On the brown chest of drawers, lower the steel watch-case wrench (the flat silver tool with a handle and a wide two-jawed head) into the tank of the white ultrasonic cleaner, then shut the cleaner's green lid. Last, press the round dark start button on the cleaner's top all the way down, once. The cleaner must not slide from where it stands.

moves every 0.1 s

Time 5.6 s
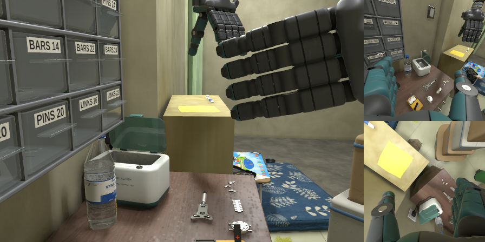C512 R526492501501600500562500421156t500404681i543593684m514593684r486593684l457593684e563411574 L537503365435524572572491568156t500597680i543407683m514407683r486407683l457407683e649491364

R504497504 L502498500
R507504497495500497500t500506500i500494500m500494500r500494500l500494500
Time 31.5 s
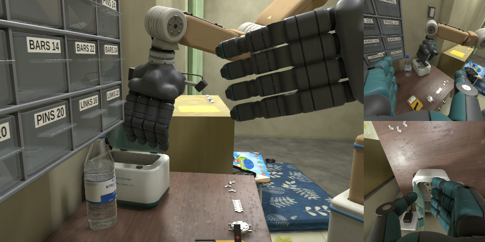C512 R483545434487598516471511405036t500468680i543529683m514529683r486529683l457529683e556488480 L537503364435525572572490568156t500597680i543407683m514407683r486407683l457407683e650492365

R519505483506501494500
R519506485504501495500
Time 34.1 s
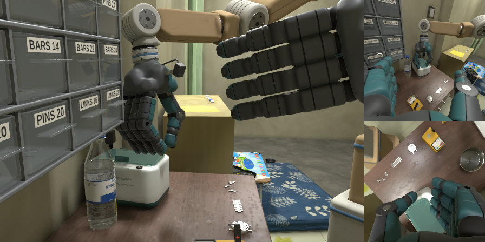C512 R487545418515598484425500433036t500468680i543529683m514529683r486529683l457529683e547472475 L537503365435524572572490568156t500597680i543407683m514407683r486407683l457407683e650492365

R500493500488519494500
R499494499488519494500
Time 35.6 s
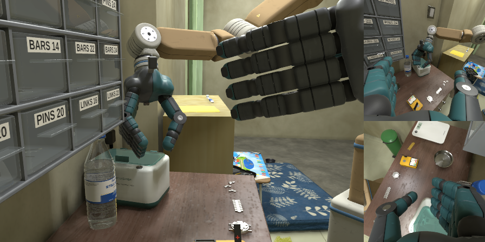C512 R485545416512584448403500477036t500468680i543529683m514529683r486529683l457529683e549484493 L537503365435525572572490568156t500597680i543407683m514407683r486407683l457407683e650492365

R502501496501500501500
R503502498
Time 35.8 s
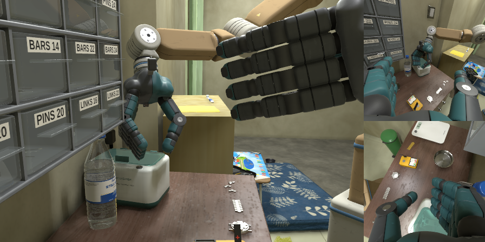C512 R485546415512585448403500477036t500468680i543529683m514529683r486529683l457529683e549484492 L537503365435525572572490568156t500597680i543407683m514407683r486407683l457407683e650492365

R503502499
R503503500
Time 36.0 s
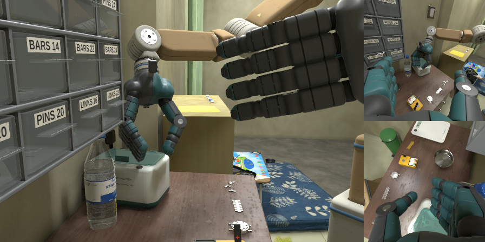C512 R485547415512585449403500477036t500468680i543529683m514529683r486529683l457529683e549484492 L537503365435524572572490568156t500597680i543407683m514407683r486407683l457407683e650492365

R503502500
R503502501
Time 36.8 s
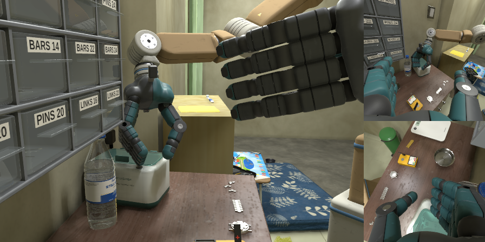C512 R485550415512585449403500477036t500468680i543529683m514529683r486529683l457529683e550484491 L537503365435525572572490568156t500597680i543407683m514407683r486407683l457407683e650492365

R503501501
R503501501
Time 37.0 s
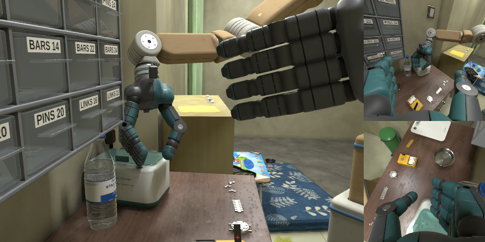C512 R485550414511585449403499477036t500468680i543529683m514529683r486529683l457529683e550484491 L538503365435524572572490568156t500597680i543407683m514407683r486407683l457407683e650491364

R503497501
hold
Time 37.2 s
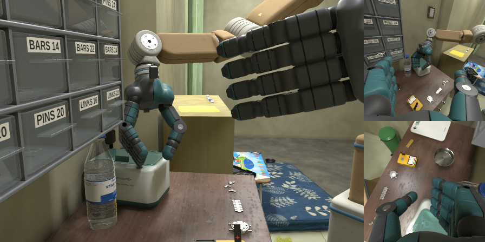C512 R485550415511585449403499477036t500468680i543529683m514529683r486529683l457529683e550484491 L538503365435524572572490568156t500597680i543407683m514407683r486407683l457407683e650491364

hold
hold
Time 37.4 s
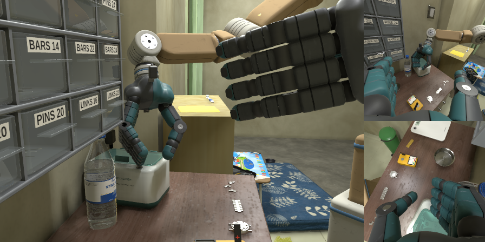C512 R485550415512585449403500477036t500468680i543529683m514529683r486529683l457529683e550484491 L537503365435524572572490568156t500597680i543407683m514407683r486407683l457407683e650491364

hold
hold
R503490501l500501501
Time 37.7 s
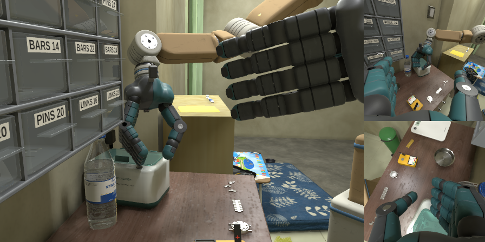C512 R485549415512585449403500477036t500468680i543529683m514529683r486529683l457529683e550484491 L537503365435525572572490568156t500597680i543407683m514407683r486407683l457407683e650492365

R503482500
R502478500
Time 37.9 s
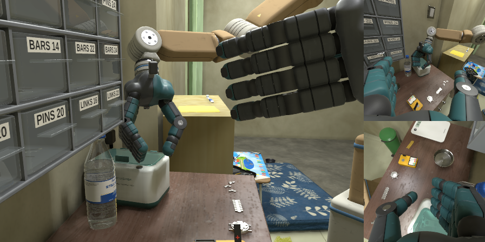C512 R485546415512585449403499477036t500468680i543529683m514529683r486529683l457529683e550484492 L537503365435525572572490568156t500597680i543407683m514407683r486407683l457407683e650492365

R502481500
R502487500l500499500
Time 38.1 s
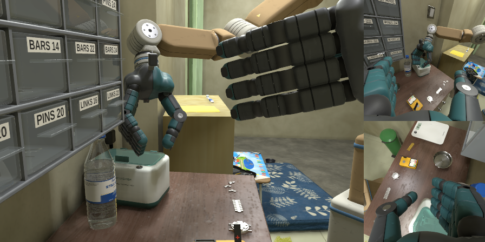C512 R485542415512585449403499477036t500468680i543529684m514529684r486529684l457529684e549484493 L537503365435524572572490568156t500597680i543407683m514407683r486407683l457407683e650492365

Rl500499500
Rl500499500
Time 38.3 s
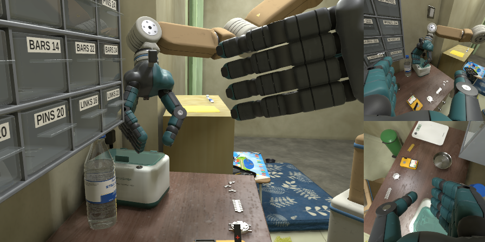C512 R485541415512585449403500477036t500468680i543529684m514529684r486529684l457529684e549484493 L537503365435524572572490568156t500597680i543407683m514407683r486407683l457407683e650492365

Rl500499500
Rl500499500
Rl500499500
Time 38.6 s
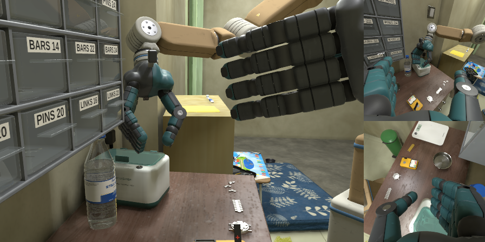C512 R485541415512585449403500477036t500468680i543529684m514529684r486529684l457529684e549484493 L537503365435525572572490568156t500597680i543407683m514407683r486407683l457407683e650492365

R506494503t500494500i500506500m500506500r500506500l500506500
R513487508t500489500i500511500m500511500r500511500l500511500
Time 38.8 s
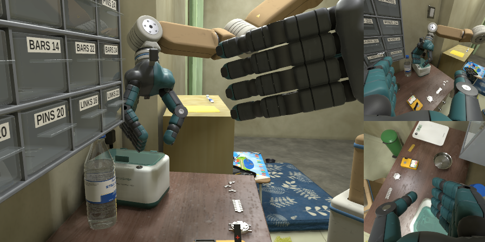C512 R486540415512585449403500477040t500466680i543532684m514532684r486532684l457532684e549484494 L537503365435525572572490568156t500597680i543407683m514407683r486407683l457407683e650492365

R520483513502501503500t500484500i500516500m500516500r500516500l500516500
R526482516504502507500t500481500i500517500m500517500r500517500l500517500
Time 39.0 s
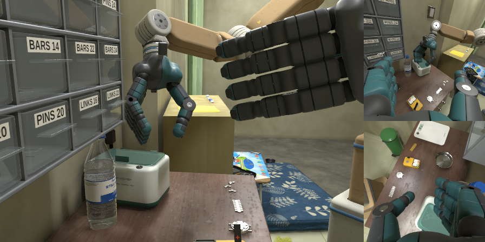C512 R490537419508586450402496478058t500458680i543541684m514541684r486541684l457541684e552489499 L537503365435524572572490568156t500597680i543407683m514407683r486407683l457407683e650492364

R529486517506502509500
R528491515508502511500t500490500
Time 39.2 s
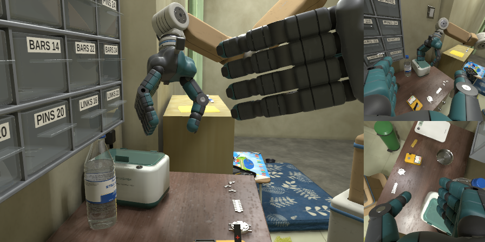C512 R496534423499589455403489480074t500449681i543549684m514549684r486549684l457549684e557495505 L538503365435524572573490568156t500597680i543407683m514407683r486407683l457407683e650492364

R526494513510503513500
R526495512510503513500
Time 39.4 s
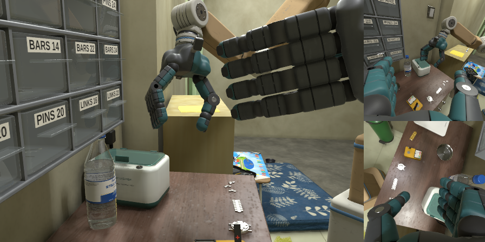C512 R502533426488591461404480482078t500447680i543550684m514550684r486550684l457550684e564501506 L537503365435524572573490568156t500597680i543407683m514407683r486407683l457407683e650491364

R525495513509503513500
R524495513509503513500
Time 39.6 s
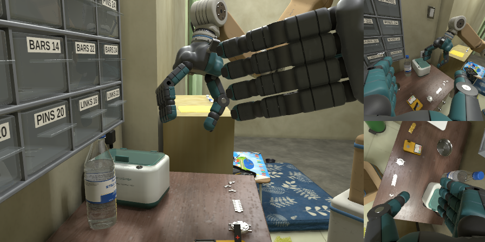C512 R506532429478592467406471483079t500446680i543551684m514551684r486551684l457551684e571506506 L537503365435524572573490568156t500597680i543407683m514407683r486407683l457407683e649491364

R522495512509502511500
R517496509507502508500
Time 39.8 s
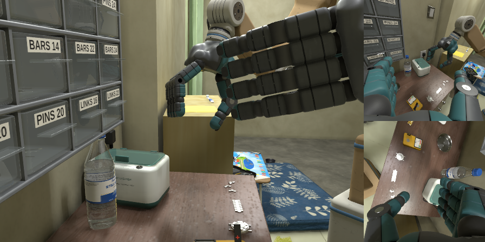C512 R511531432470591473408465483079t500446680i543551684m514551684r486551684l457551684e579510504 L538503365435524572573490568156t500597680i543407683m514407683r486407683l457407683e649491364

R511498506505501506500
R506499502
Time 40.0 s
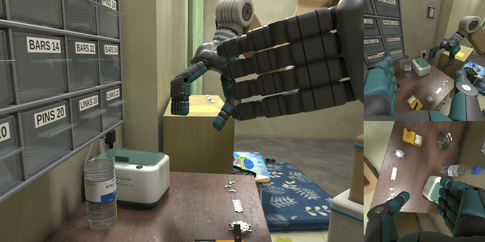C512 R512531433466591476409462482079t500446680i543551684m514551684r486551684l457551684e584512502 L538503365435524572572490568156t500597680i543407683m514407683r486407683l457407683e649491364

hold
hold
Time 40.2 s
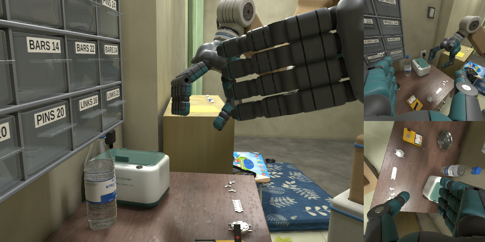C512 R512531433466591476409462482079t500446680i543551684m514551684r486551684l457551684e585513501 L537503365435524572572490568156t500597680i543407683m514407683r486407683l457407683e649491364

hold
R501498501
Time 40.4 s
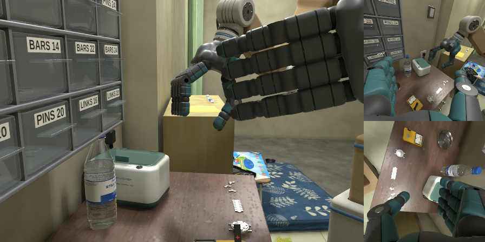C512 R512531433467591476409462482079t500446680i543551684m514551684r486551684l457551684e585513501 L537503365435524572572490568156t500597680i543407683m514407683r486407683l457407683e649491364

hold
hold
